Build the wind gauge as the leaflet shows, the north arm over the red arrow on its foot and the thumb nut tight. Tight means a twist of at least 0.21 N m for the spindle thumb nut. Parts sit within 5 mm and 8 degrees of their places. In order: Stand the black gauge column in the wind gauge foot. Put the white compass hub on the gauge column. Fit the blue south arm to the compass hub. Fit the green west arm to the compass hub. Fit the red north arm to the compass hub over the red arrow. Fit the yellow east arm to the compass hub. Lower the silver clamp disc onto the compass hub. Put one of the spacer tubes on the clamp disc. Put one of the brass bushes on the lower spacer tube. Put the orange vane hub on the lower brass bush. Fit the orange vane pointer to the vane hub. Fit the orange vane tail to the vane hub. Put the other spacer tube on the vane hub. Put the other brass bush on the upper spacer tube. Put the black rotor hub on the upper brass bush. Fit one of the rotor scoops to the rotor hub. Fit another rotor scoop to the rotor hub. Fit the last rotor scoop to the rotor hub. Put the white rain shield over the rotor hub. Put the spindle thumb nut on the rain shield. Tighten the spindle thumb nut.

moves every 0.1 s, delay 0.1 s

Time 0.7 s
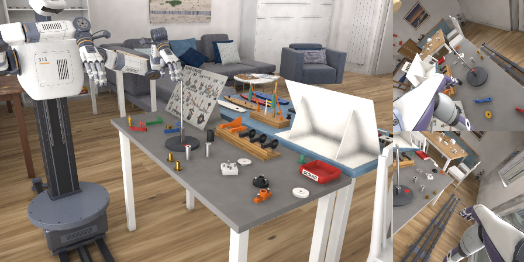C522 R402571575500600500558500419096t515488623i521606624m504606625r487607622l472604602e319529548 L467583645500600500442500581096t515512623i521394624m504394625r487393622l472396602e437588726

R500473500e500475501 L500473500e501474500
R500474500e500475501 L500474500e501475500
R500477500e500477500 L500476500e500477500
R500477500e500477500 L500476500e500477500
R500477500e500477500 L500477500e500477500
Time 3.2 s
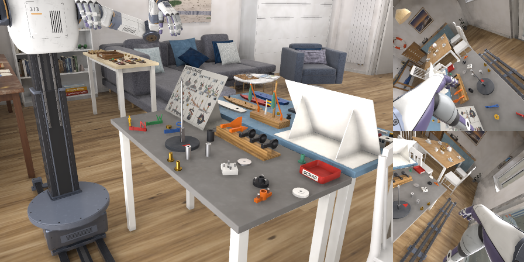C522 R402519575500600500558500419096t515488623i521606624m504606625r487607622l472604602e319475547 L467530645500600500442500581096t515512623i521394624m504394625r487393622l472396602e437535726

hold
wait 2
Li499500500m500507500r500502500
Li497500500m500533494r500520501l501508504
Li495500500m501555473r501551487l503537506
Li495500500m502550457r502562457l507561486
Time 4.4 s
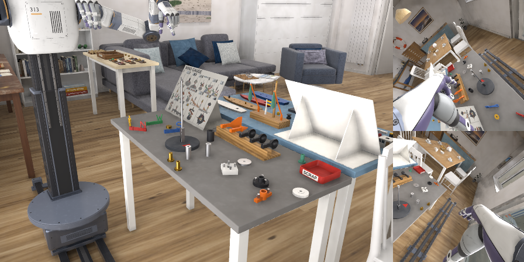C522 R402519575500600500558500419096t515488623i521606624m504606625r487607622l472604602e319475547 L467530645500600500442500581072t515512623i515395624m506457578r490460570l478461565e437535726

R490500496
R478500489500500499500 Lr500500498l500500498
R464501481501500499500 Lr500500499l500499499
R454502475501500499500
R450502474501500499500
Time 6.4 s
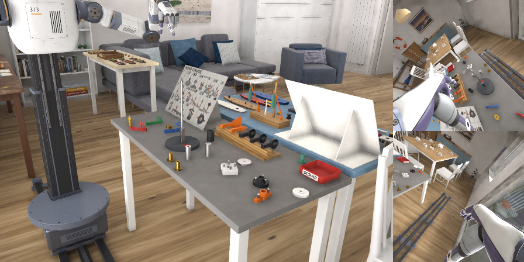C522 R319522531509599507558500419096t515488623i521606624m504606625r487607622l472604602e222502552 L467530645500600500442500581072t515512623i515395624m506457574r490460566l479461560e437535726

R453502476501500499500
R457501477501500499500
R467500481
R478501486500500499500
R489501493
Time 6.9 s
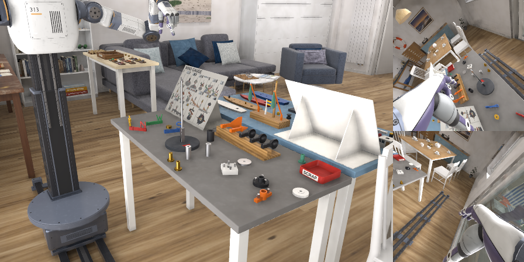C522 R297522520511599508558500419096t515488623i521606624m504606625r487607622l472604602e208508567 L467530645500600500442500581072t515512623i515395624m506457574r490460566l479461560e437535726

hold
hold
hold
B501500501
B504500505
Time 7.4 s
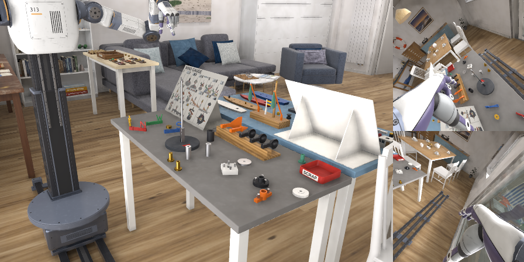C522 R294523518512599508558500419096t515488623i521606624m504606625r487607622l472604602e207509569 L467530645500600500442500581072t515512623i515395624m506457574r490460566l479461560e437535726

B509500512
B515499521
B520498530
B526498538
B533497545
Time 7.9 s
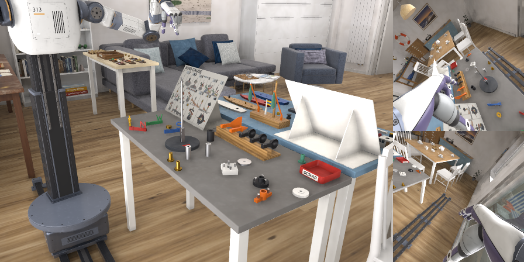C522 R308523511511599509564500423096t515488623i521606624m504606625r487607622l472604602e216509558 L471530650500600500436500577072t515512623i515395624m506457574r490460566l479461560e436535728

B539494552
B543492557
B549490565
B554486570
B557482574
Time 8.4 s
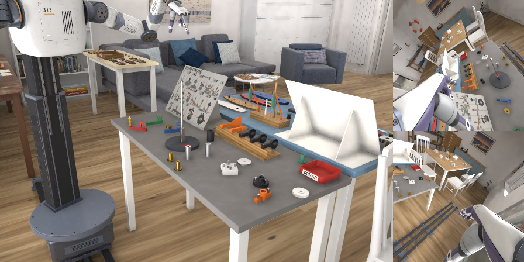C522 R350522493509599511578500438096t515488623i521606624m504606625r487607622l472604602e248509522 L481530663500600500422500562072t515512623i515395624m506457574r490460566l479461560e432535732

B560478578
B562473580
B563467583
R500500499 B563463586
B561460586
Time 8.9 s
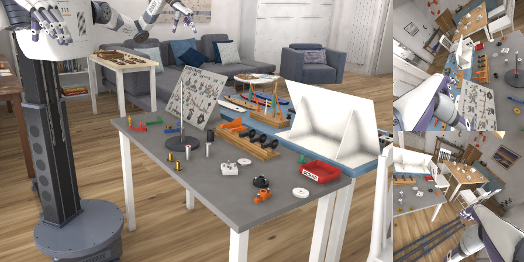C522 R410522475505599513593500463096t515488623i521606624m504606625r487607622l472604602e303509475 L486530676500600500407500537072t515512623i515395624m506457574r490460566l479461560e419535728

B557456586
B554452585
B549451583
B545449582
B539450579
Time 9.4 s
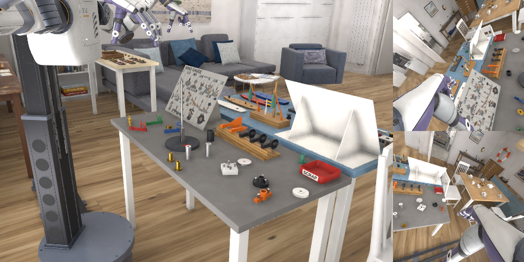C522 R468523468501599514600500494096t515488623i521606624m504606625r487607622l472604602e367509436 L479530683500600500400500507072t515512623i515395624m506457574r490460566l479461560e400535713

B535451575
B529453569
B523456565
B518461558
B515465552
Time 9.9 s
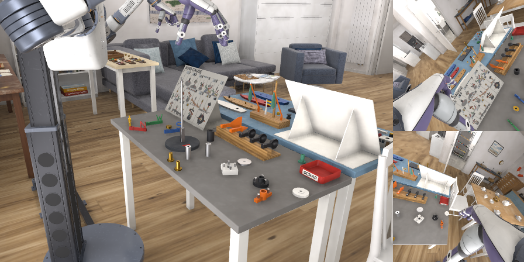C522 R508523472497599514598500519096t515488623i521606624m504606625r487607622l472604602e421509416 L464530682500600500402500481072t515512623i515395624m506457574r490460566l479461560e380535691

B511470544
B508475537
B506481530
B504486522
B502491513
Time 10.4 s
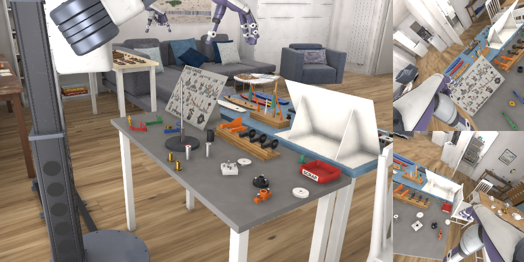C522 R526523478495599514594500533096t515488623i521606624m504606625r487607622l472604602e450509409 L452530680500600500406500467072t515512623i515395624m506457574r490460566l479461560e367535675

hold
hold
hold
hold
hold
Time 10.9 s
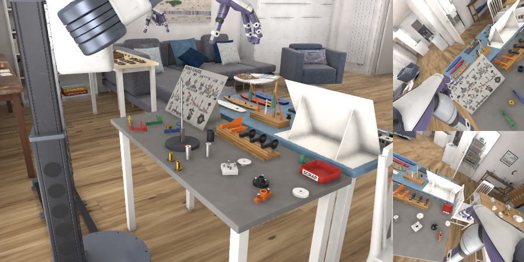C522 R527522479495599513594500534096t515488623i521606624m504606625r487607622l472604602e454509409 L451530680500600500406500466072t515512623i515395624m506457574r490460566l479461560e365535673

hold
L507510492499500500500t500496501i500508501
L515521485498500499500t500488502i500517502
L522532478496500499500t500488501i500516501
L526538474495501498500t500488500i500513500
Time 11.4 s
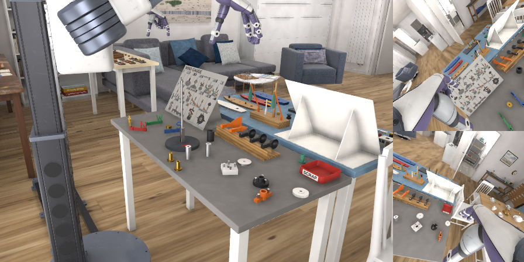C522 R527523479495599513594500534096t515488623i521606624m504606625r487607622l472604602e454509409 L455536676501600498406500466057t515504625i515407625m506457574r490460566l479461560e365536672

L527541471495501498500t500490500i500510500
L526541470496500498500t500489500i500505500
L527541469496500498500t500496500i500504500
L528540471495501498500t500485499i501516498m500500498r500499498l500500498
L528540472495501497500t500497500i500501500m501500500r500499500l500501500
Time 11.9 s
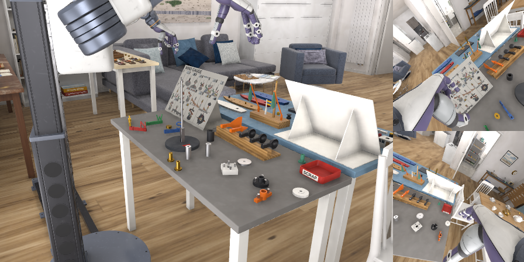C522 R527522479495599513594500534096t515488623i521606624m504606625r487607622l472604602e454509409 L468556660503599490406499467037t515490625i515420625m506457574r490460566l479461559e367537673

L528541473495500497500i500499500m500500501r500500501
L529541472495500498500t500503500i500492501m500500501l500500501
L530539472495500498500i500497500
L530539470495501498500
L529540469496501498500
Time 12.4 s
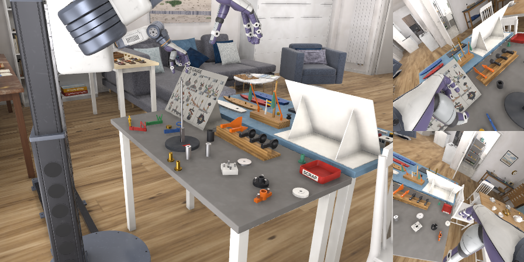C522 R527523479495599513594500534096t515488623i521606624m504606625r487607622l472604602e454509409 L483577646506598481405499467033t515486624i515420625m506457574r490460566l479461560e378550669

L528541470496500498500
L527542471496500498500
L527541472495500498500
L528541471495500498500
L527540472496500498500
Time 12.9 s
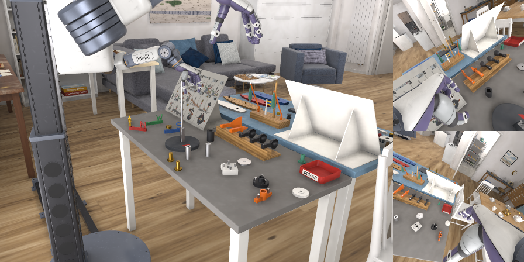C522 R527522479495599513594500534096t515488623i521606624m504606625r487607622l472604602e454509409 L498598630508596473405499468033t515487624i515420625m506457574r490460566l479461560e391568657

L526541471496501498500
L525540472496500498500
L526540473495500498500
L526538474495500498500
L524535476496500498500
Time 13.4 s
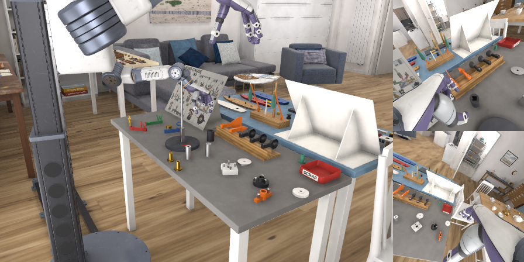C522 R527522479495599513594500534096t515488623i521606624m504606625r487607622l472604602e454509409 L512619615510593465405499470033t515487624i515420625m506457574r490460566l479461560e401579643

L518527482497500498500
L512518489
L506508495
L502503498
hold
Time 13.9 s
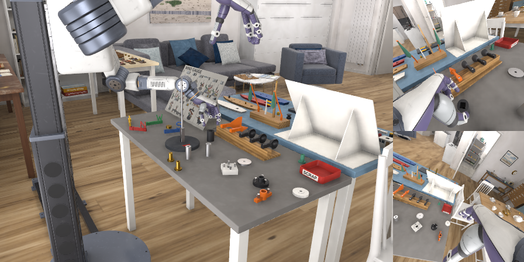C522 R527523479495599513594500534096t515488623i521606624m504606625r487607622l472604602e454509409 L519629608512592462405500470033t515487624i515420625m506457574r490460566l479461560e408583634

hold
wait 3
L499509500
L499518500499500500500
L499523500
L500522500
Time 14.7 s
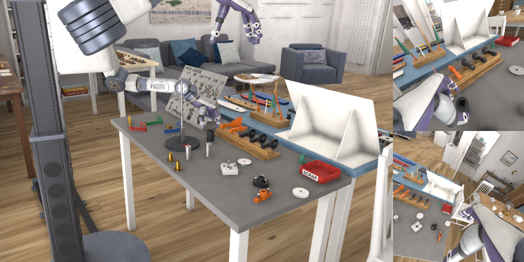C522 R527523479495599513594500534096t515488623i521606624m504606625r487607622l472604602e454509409 L518634608512591461405500470033t515487624i515420625m506457574r490460566l479461560e408583634

L500518500
L501513500
L501507500
hold
hold
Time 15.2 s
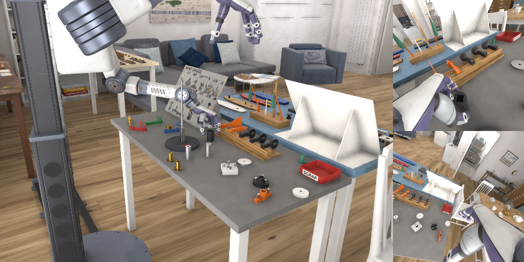C522 R527523479495599513594500534096t515488623i521606624m504606625r487607622l472604602e454509409 L519641608512591461405500470033t515487624i515420625m506457574r490460566l479461560e408584632

hold
Lt500494500i500505500
hold
Li500505500
Lt500496500i500504500
Lt500496500i500504500
Lt500496500i500504500
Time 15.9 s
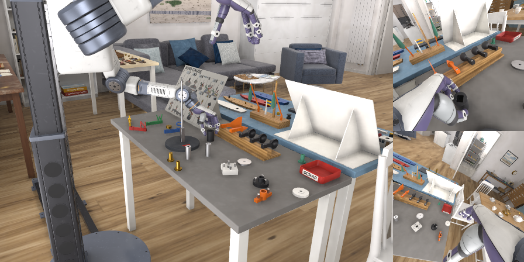C522 R527523479495599513594500534096t515488623i521606624m504606625r487607622l472604602e454509409 L519641608512591461405500470024t515481624i515426625m506457574r490460566l479461560e408584631

Lt500496500i500504500
Lt500496500i500504500
Lt500497499i500503499
Lt500491498i501509498m500500498r500500498l500500498
Lt501485496i502515496m500500497r500500497l501500497
Lt501483496i502516496m500500497
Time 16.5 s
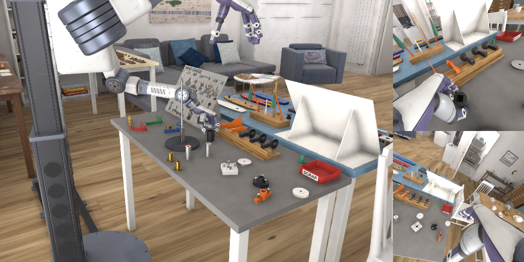C522 R527523479495599513594500534096t515488623i521606624m504606625r487607622l472604602e454509409 L519641608512591461405500470018t515476624i515430625m506457573r490460565l479461558e408584631

Li502516496m500500497r500500497l501499497
L500498500m500500497r500500497
L500490500m500500497r500500497l500500498
L500482500m500500497r500500497l500500498
L500479500
L500481500t502483496m500500497r500499497l500499498
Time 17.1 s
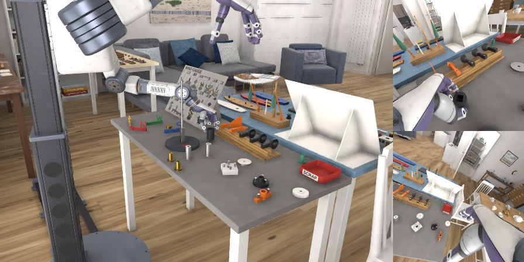C522 R527523479495599513594500534096t515488623i521606624m504606625r487607622l472604602e454509409 L519637608512591461405500470017t515476624i516430625m506456568r491460560l479460554e408584632

L500488500
Lm500500497l500499498
Lm500499498r499499499
hold
hold
L497487501500502500500m500499499r500499499
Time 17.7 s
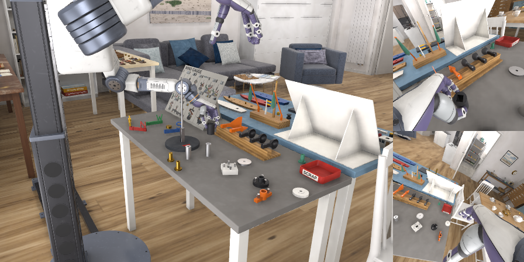C522 R527523479495599513594500534096t515488623i521606624m504606625r487607622l472604602e454509409 L519632608512591461405500470018t515476624i516430625m506456563r490458557l478459551e408583633

L492473502500504500500
L484462504500509500500
L477457504500514500500
L474454506500517500500
L473451507500518500500
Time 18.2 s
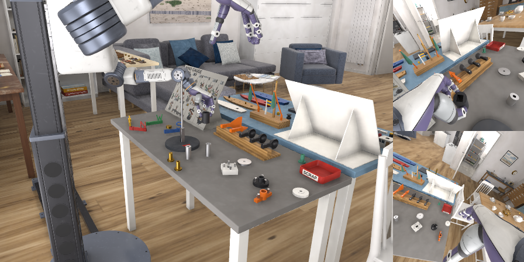C522 R527523479495599513594500534096t515488623i521606624m504606625r487607622l472604602e454509409 L511616610507591460401500484018t515476624i516430625m506455562r490458556l478459551e404579642

L474451507499517500500
L474451507499517500500
L474451507499518501500
L474451507500518501500
L474450506499518500500
